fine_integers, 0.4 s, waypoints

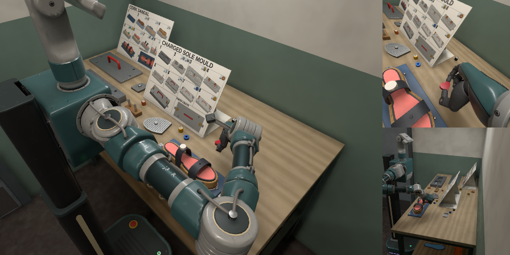R 386 -235 106, -16 31 -94, 88 47 1, 11, tips 17 28 107, 18 64 108, 6 45 63, -10 43 56, -22 42 51. Base. Camera -135 -616 772, 52 52 -68, 70 -71 -1
38576,-23525,10644,-14462,-24271,-2692,1136,1744,2825,10680,1754,6383,10818,649,4539,6274,-978,4325,5643,-2216,4170,5109,0,0,0

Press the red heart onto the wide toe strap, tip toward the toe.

30768,-22864,10683,-10486,-25991,-2117,0,1739,3253,10455,1862,5728,10551,650,4490,6303,-988,4276,5710,-2180,4159,5148,6,13,-3
